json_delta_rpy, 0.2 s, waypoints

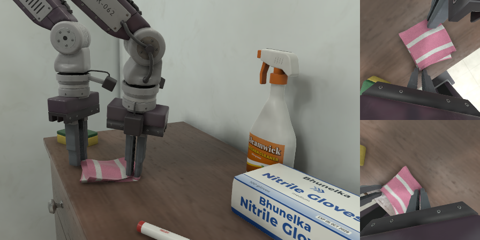R 520 -143 867, -1 17 -98, 81 -57 -11, 6. L 429 -35 867, 0 -1 -100, -77 -64 0, 13. Camera 295 -736 1149, 47 84 -26, 88 -48 3

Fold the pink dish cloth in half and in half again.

{"right": {"position": {"x": -0.3, "y": 0.2, "z": -0.9}, "rotation": {"roll": 0.0, "pitch": 0.0, "yaw": 0.1}, "grip": 0.08}, "left": {"position": {"x": -3.6, "y": 4.9, "z": 19.2}, "grip": 0.40}}
